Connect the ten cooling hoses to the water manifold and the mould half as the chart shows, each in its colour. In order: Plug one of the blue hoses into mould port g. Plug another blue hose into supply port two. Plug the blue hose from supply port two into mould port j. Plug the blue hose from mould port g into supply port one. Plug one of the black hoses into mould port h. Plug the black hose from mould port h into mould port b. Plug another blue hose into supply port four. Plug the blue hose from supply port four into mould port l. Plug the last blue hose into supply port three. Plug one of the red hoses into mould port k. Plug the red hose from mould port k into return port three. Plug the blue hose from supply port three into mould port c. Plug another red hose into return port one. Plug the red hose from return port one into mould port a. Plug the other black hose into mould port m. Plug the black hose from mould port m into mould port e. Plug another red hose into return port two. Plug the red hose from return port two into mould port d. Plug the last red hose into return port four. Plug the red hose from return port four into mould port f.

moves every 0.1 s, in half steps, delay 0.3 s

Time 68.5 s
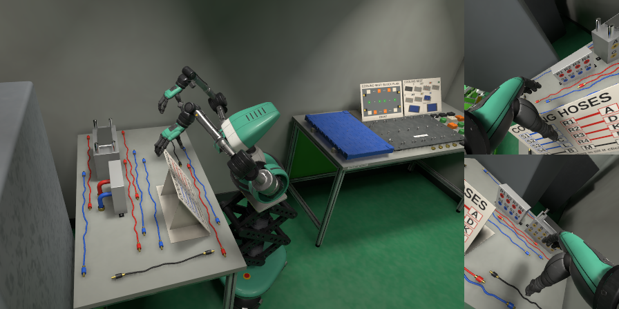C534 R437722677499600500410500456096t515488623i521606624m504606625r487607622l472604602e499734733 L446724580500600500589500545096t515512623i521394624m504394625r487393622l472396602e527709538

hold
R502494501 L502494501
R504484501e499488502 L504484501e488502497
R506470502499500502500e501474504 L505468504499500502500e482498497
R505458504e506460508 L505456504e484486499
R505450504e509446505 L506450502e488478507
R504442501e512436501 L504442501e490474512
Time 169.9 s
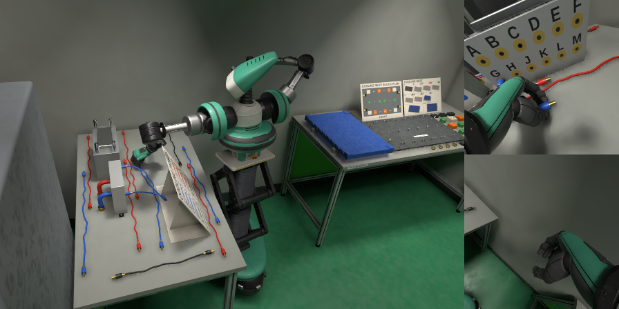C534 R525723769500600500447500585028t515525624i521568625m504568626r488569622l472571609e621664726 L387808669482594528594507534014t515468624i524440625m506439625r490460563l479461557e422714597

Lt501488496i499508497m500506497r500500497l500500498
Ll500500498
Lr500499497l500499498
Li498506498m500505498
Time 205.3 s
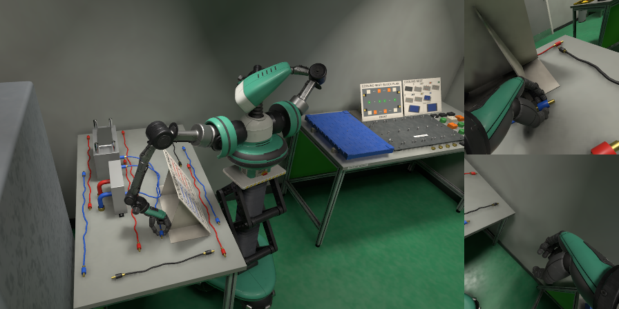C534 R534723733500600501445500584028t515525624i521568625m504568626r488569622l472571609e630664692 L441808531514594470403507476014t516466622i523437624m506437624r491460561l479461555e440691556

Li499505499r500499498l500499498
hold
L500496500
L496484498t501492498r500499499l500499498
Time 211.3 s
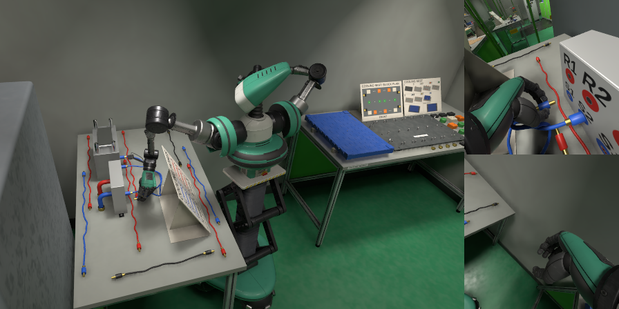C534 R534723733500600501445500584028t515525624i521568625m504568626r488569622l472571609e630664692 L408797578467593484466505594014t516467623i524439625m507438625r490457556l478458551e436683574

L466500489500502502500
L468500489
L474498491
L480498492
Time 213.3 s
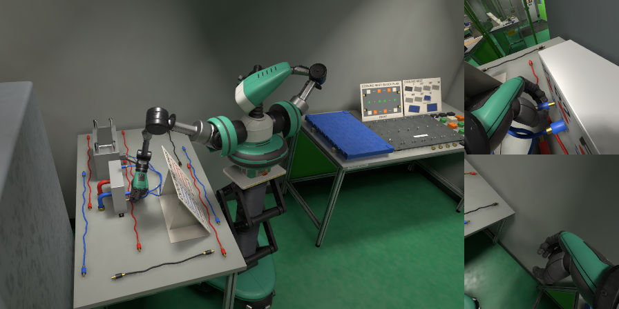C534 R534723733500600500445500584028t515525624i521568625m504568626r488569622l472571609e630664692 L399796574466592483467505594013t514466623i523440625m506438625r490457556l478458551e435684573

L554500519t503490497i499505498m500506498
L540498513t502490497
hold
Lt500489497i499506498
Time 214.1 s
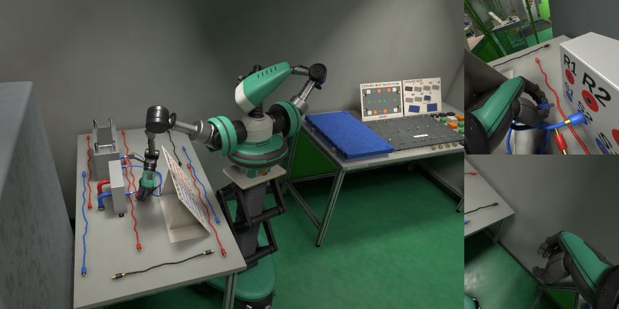C534 R534723733500600501445500584028t515525624i521568625m504568626r488569622l472571609e630664692 L408796578465592483467505594009t517464623i523443624m506438625r490457556l478458550e435683574

L492500498498490512500
L488500496494486518500
L484500494492484520500
L478500493492486518500
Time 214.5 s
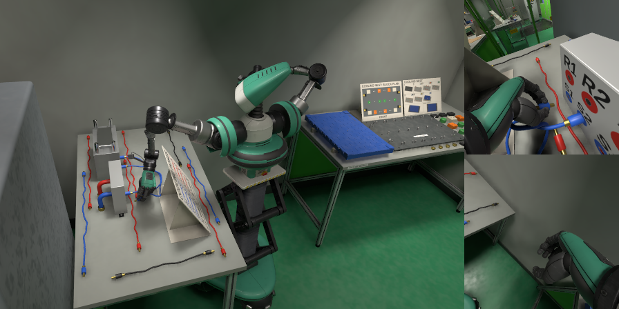C534 R534723733500600501445500584028t515525624i521568625m504568626r488569622l472571609e630664692 L407796577463591482464504593009t517464623i523443624m506438625r490457556l478458550e435683574

L476500493494488514500
L478500493496494508500
L482498494498498504500
L486498494
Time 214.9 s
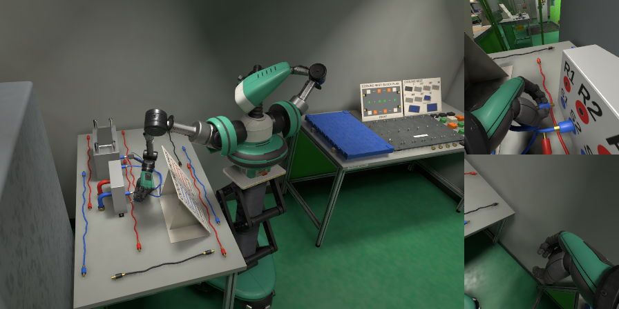C534 R534723733500600501445500584028t515525624i521568625m504568626r488569622l472571609e630664692 L402796576454585473454503589009t517464623i523443624m506438625r490457556l478458550e433687574

L490500496
hold
hold
hold
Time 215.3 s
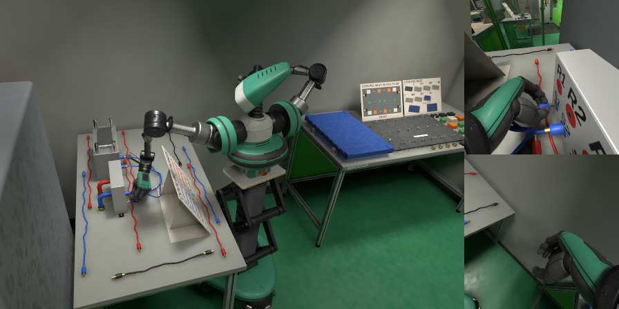C534 R534723733500600501445500584028t515525624i521568625m504568626r488569622l472571609e630664692 L399796575453584472453503588009t517464623i523443624m506438625r490457556l478458550e433688574

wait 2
L498498500
hold
L498500500
hold
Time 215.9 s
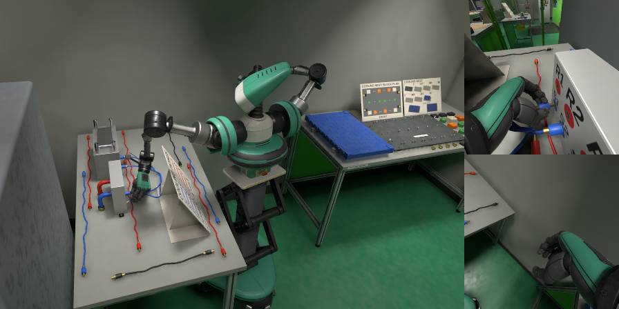C534 R534723733500600500445500584028t515525624i521568625m504568626r488569622l472571609e630664692 L399796575453584472453503588009t517464623i523443624m506438625r490457556l478458550e433688574

hold
L494500500500494500500t500488496i500504499m500509497
L488500498500490500500t501482493i499507498m500512495
L486502496500490500500t501479491i499508497m500513494
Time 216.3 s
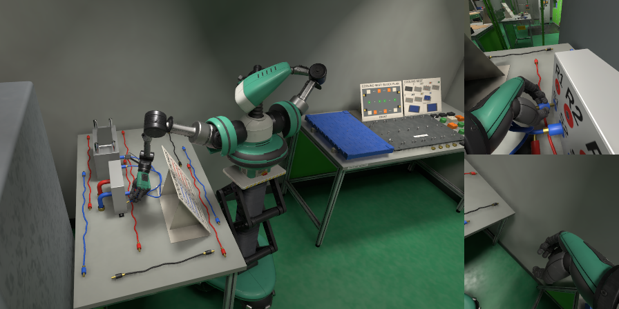C534 R534723733500600500445500584028t515525624i521568625m504568626r488569622l472571609e630664692 L399796575453584472453503588009t517464623i523444624m506438625r490457556l478458550e433688574

L488502496t501486494i499507497m500508496
Li499508497
L498498500500502500500t499508505i501499502m501498504r500502510l501503509
Lt499506504
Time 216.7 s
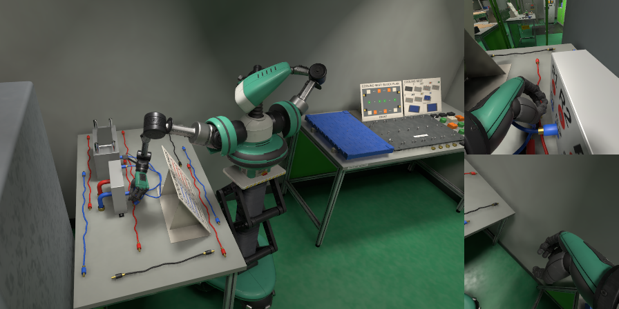C534 R534723733500600501445500584028t515525624i521568625m504568626r488569622l472571609e630664692 L396796574454584470448503586000t516454620i523446623m506448621r490457556l478458550e432690573

Lt499504503i500501501m500500503
Lt499498501i500504500m500503501
Li500505500m500505500
Lt500496500i500505500m500505500
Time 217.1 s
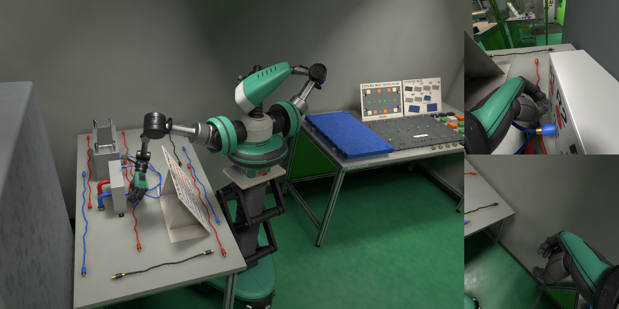C534 R534723733500600500445500584028t515525624i521568625m504568626r488569622l472571609e630664692 L396796574454584470449503586000t515459624i524445625m506446625r490459565l479461559e432690573

L504496500t500504500i500496500m500495500
L518482500t500510499i500490499m500489499
L534468495502500498500t500515499i500484500m500483500
L548456485508502490500t500513500i500486500m500487500
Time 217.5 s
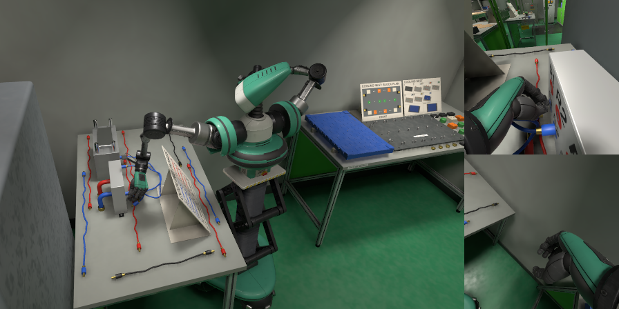C534 R534723733500600500445500584028t515525624i521568625m504568626r488569622l472571609e630664692 L396796574454584470449503586000t515459625i524449626m507449626r490459566l479461559e433690574

L555452473512502484500
L557454459517502478500
L553460453519500474500
L541468457517500476500
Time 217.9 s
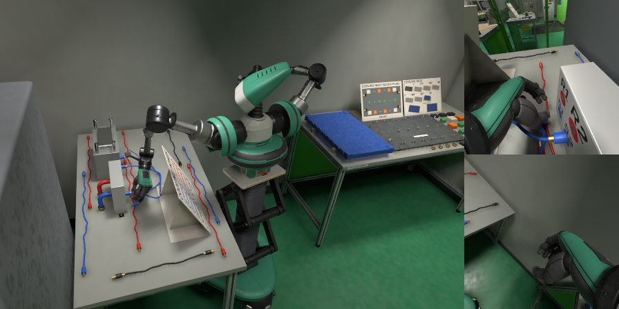C534 R534723733500600500445500584028t515525624i521568625m504568626r488569622l472571609e630664692 L407787570460589476451502587027t515474624i524432625m507432626r490459566l479461559e439677573

L529478471512502482500
L514490486
hold
hold
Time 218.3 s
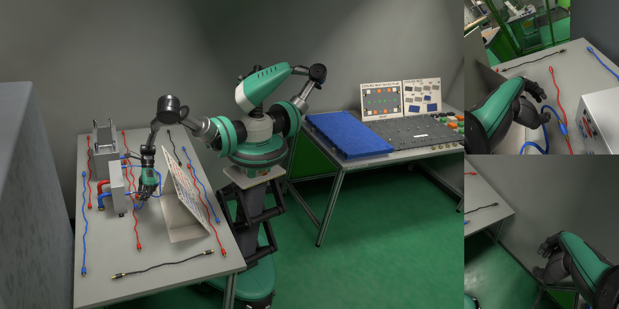C534 R534723733500600500445500584028t515525624i521568625m504568626r488569622l472571609e630664692 L415782563473595486451499587028t515475625i524432625m507432625r490459566l479461559e450666568

hold
L500480500e516494488
L500462498e527488475
L502468500e523492477
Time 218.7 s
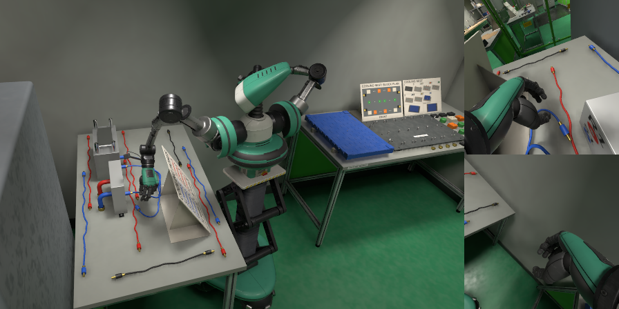C534 R534723733500600500445500584028t515525624i521568625m504568626r488569622l472571609e630664692 L415781563474596486451500587029t515475625i524432625m507432625r490459566l479461559e451665567

hold
L500500500
hold
hold
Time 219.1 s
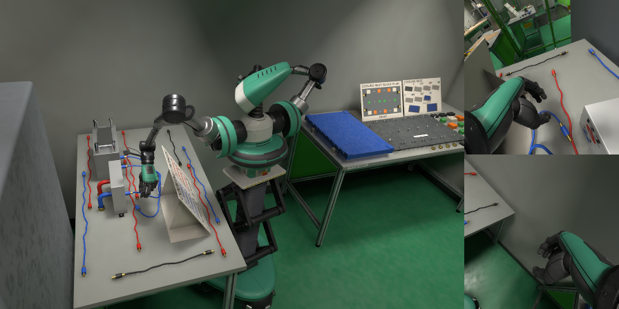C534 R534723733500600501445500584028t515525624i521568625m504568626r488569622l472571609e630664692 L416776563474596486451500587029t515475625i524432625m507432625r490459566l479461559e455664564

hold
B496501500
B486504500
B472507501
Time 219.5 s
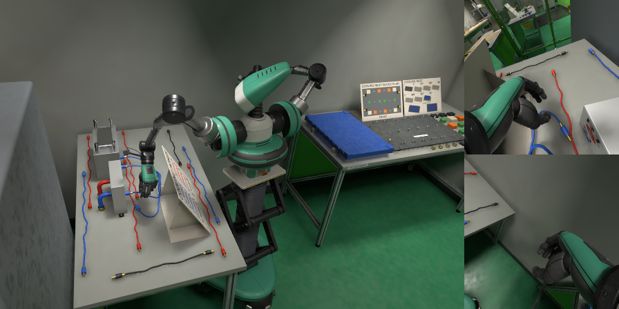C534 R534723733500600500445500584028t515525624i521568625m504568626r488569622l472571609e630664692 L415776563474596486451500587029t515475625i524432625m507432625r490459566l479461559e455664564

B458511501
B449513501
B445515501
B447514501
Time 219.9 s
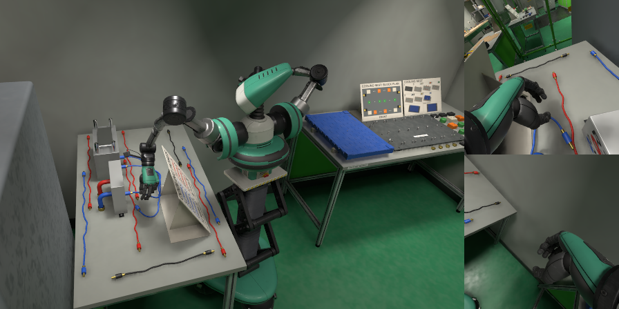C534 R537724725500600500445500584028t515525624i521568625m504568626r488569622l472571609e633664682 L418776554475596485451501587029t515475625i524432625m507432625r490459566l479461559e458664553

B454512501
B465508501
B480505501
hold
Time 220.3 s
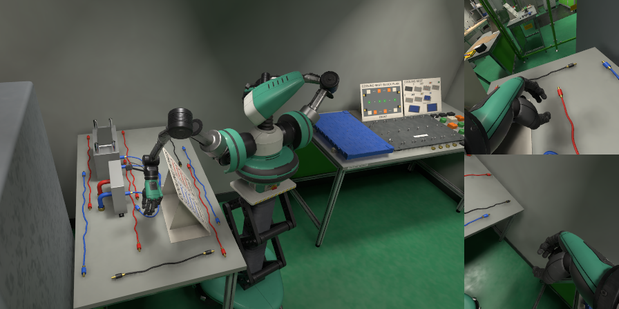C534 R544722701500600501445499584028t515525624i521568625m504568626r488569622l472571609e640664661 L426776530474596486451499587029t515475625i524432625m507432625r490459566l479461559e465664532

hold
hold
hold
hold
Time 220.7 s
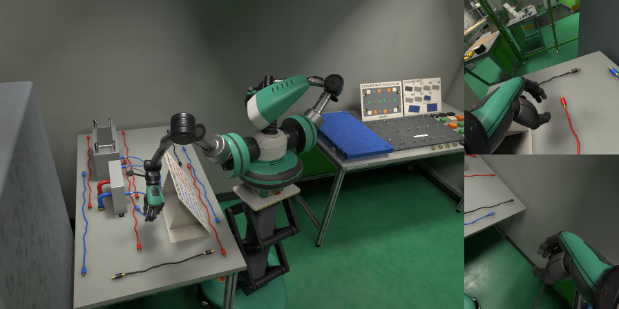C534 R546723697500600501445499583028t515525624i521568625m504568626r488569622l472571609e642664656 L428776526474596486451500587029t515475625i524432625m507432625r490459566l479461559e467664527

hold
hold
hold
hold
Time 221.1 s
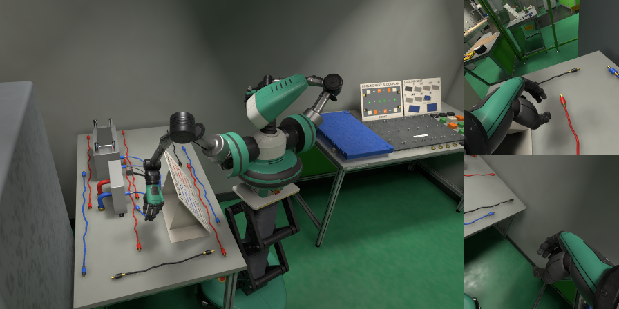C534 R546723697500600501445500583028t515525624i521568625m504568626r488569622l472571609e642664656 L428776526474596486451500587029t515475625i524432625m507432625r490459566l479461559e467664527

hold
L490506514502510502500
L481512532504520502500
L471518547508530500500
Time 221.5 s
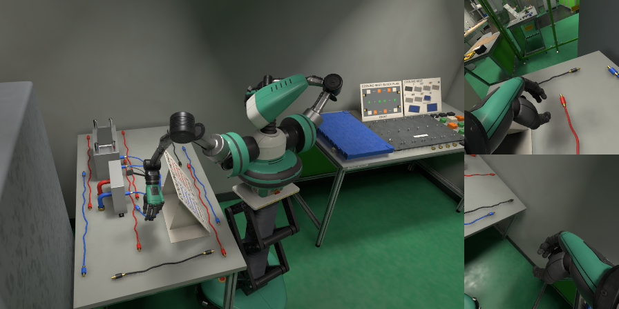C534 R545723697500600500445500583028t515525624i521568625m504568626r488569622l472571609e642664656 L428776526474596486451500587029t515475625i524432625m507432625r490459566l479461559e467664527

L467518549510534498500
L475514538510530496500
L484508524508524494500
L490506514508520492500
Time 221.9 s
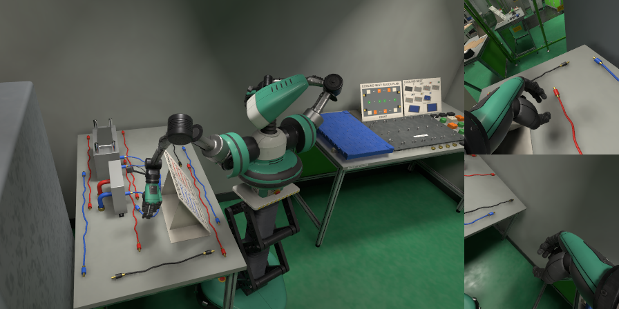C534 R545723697500600501445500583028t515525624i521568625m504568626r488569622l472571609e642664656 L422779535473596495468496595029t515475625i524432625m507432625r490459566l479461559e464666527

L490504512508518492500
L492504510506518490500
L492504508506518488500
L492504506506516488500
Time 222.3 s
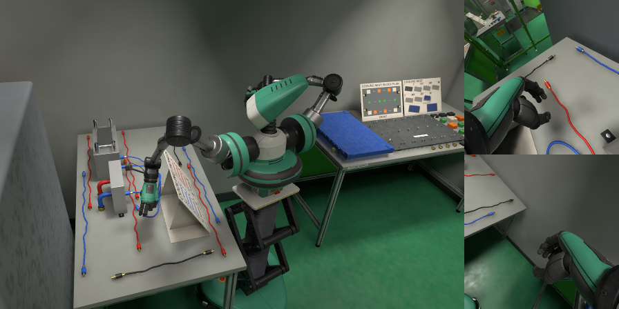C534 R545723697500600501445500583028t515525624i521568625m504568626r488569622l472571609e642664656 L420781539478597504483492598029t515475625i524432625m507432625r490459566l479461559e464668526

L492502506506516488500
L494502506504518488500
L494502506504518488500
L494504508504518486500
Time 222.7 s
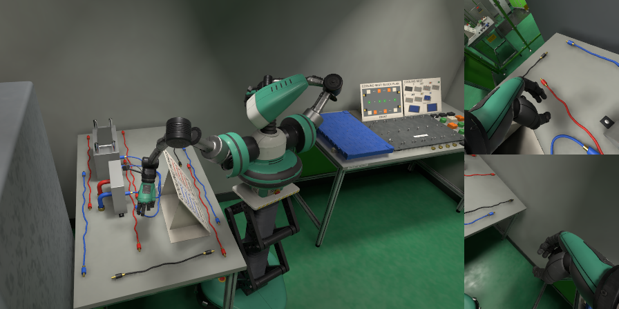C534 R545723697500600500445500583028t515525624i521568625m504568626r488569622l472571609e642664656 L419782541488599510494489599029t515475625i524432625m507432625r490459566l479461559e464668525

L492504508504518486500
L492504508504520490500
L494504508504520492500
L494502508502520492500
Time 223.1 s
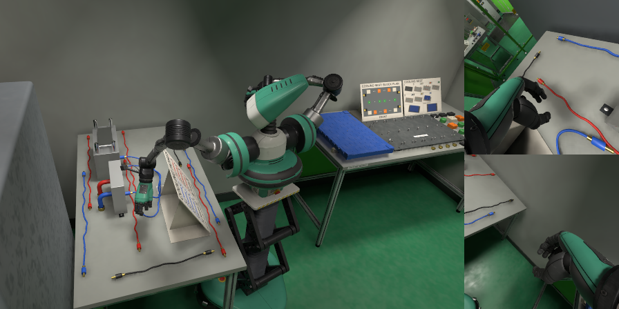C534 R545723697500600500445500583028t515525624i521568625m504568626r488569622l472571609e642664656 L418783543499599514506487599029t515475625i524432625m507432625r490459566l479461559e463670524

L492502510504520494500
L492504512506524500500
L492506514510528508500
L494506512512526516500
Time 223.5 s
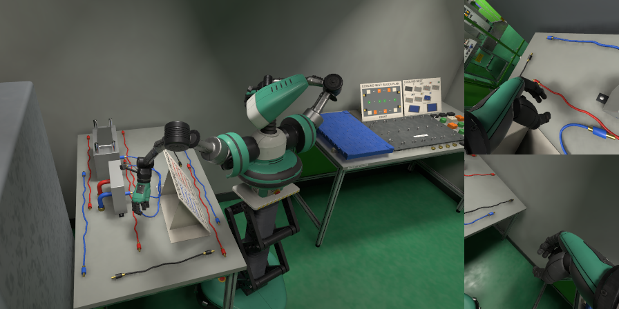C534 R545723697500600500445500583028t515525624i521568625m504568626r488569622l472571609e642664656 L417784545507599515519484597029t515475625i524432625m507432625r490459566l479461559e463671523

L494504512512524520500
L494504510514522520500
L494506510516520520500
L494506510516520520500
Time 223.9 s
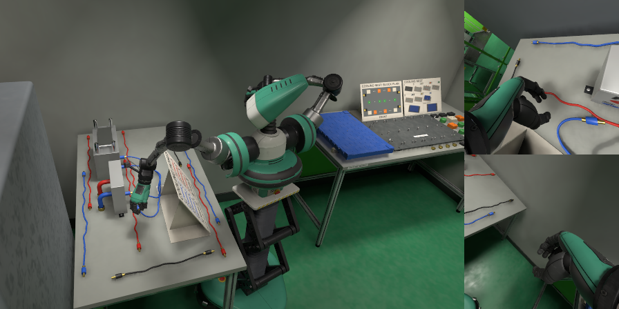C534 R545723697500600500445500583028t515525624i521568625m504568626r488569622l472571609e642664656 L415785548502597522538479590029t515475625i524432625m507432625r490459566l479461559e465669522

L494506512516522518500
L490508518518524514500
L484512526518524510500
L477520536514528506500
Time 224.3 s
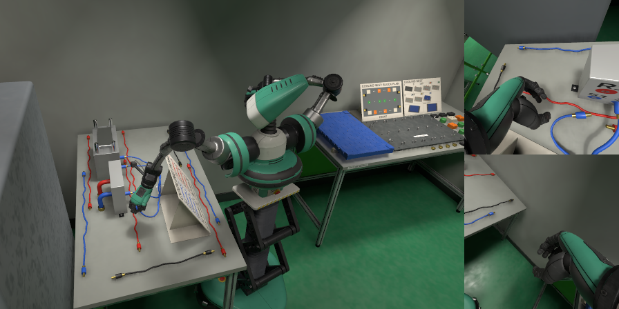C534 R545723697500600500445500583028t515525624i521568625m504568626r488569622l472571609e642664656 L413786550494594534555475580029t515475625i524432625m507432625r490459566l479461559e468668519

L473524545512530504500
L473522543508526500500
L479518534506520498500
L488510520502512500500
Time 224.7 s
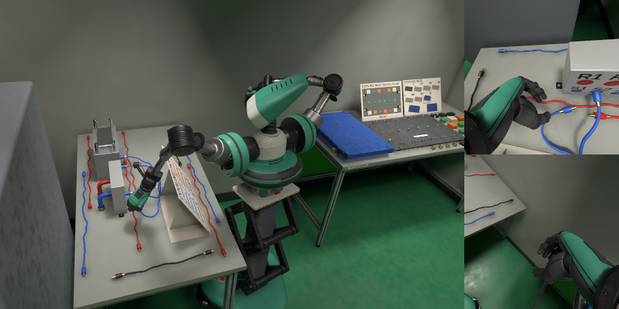C534 R545723697500600501445500583028t515525624i521568625m504568626r488569622l472571609e642664656 L409790558498589545570470564029t515475625i524432625m507432625r490459566l479461559e466673517

L496502506
L498496500500500500500
L500498498
hold
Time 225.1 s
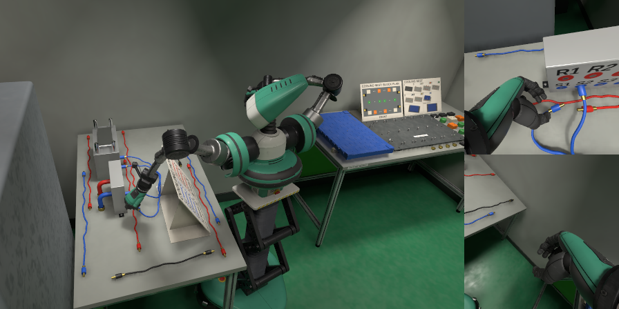C534 R545723697500600500445500583028t515525624i521568625m504568626r488569622l472571609e642664656 L407792563503588547576468556029t515475625i524432625m507432625r490459566l479461559e462676518

L500502502500500502500
L502512516494500506500
L507526530490500512500
L507540540488500516500
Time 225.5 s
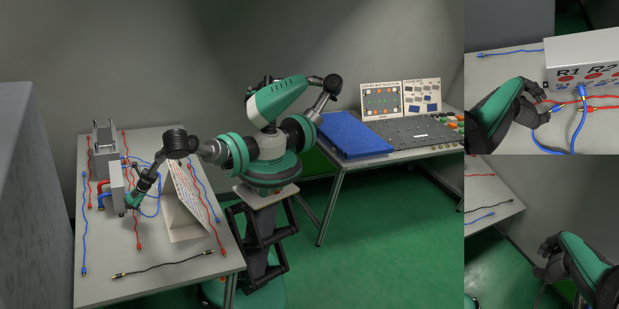C534 R545723697500600500445500583028t515525624i521568625m504568626r488569622l472571609e642664656 L407792563503588547576468556029t515475625i524432625m507432625r490459566l479461559e462676518

L505548542488500516500
L503546530492498512500
L500540514496498506500
L502530502
